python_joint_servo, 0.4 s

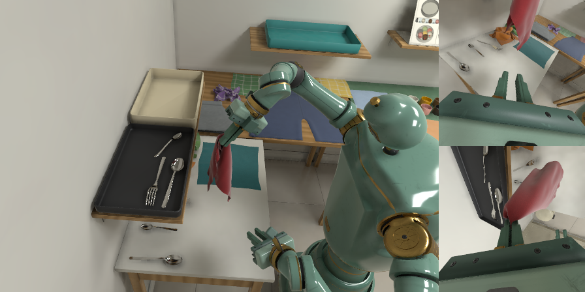R joints 128 17 -81 85 -124 102 115, 562 -4 447, 57 21 -79, -77 -19 -61, 3. L joints 58 74 -51 134 97 -41 5, 453 158 226, 45 -75 -49, -85 -52 2, 17. Torso joints 282. Base. Camera 576 650 1028, 0 -74 -68, -100 -5 5
right.servo_j([2.242, 0.289, -1.421, 1.487, -2.171, 1.781, 2.008])
right.gripper.move(0.003)
left.servo_j([1.011, 1.288, -0.896, 2.334, 1.690, -0.714, 0.095])
left.gripper.move(0.017)
torso.move(0.282)
base.move(0.000, 0.000, 0.000)

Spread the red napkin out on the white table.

right.servo_j([2.314, 0.294, -1.409, 1.513, -2.158, 1.817, 2.016])
left.servo_j([1.009, 1.327, -0.820, 2.398, 1.688, -0.724, 0.140])
torso.move(0.244)
